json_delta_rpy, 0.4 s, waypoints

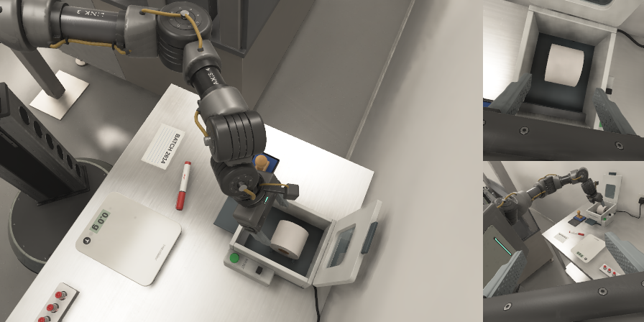R 407 -68 544, -19 92 -35, 98 19 -4, 110. L 516 700 148, 33 33 -88, 71 -71 0, 85. Camera 696 551 947, -39 15 -91, 32 95 2

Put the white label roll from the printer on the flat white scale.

{"right": {"position": {"x": 0.6, "y": 0.6, "z": -0.3}}, "left": {"position": {"x": 32.3, "y": 31.7, "z": -85.6}}}
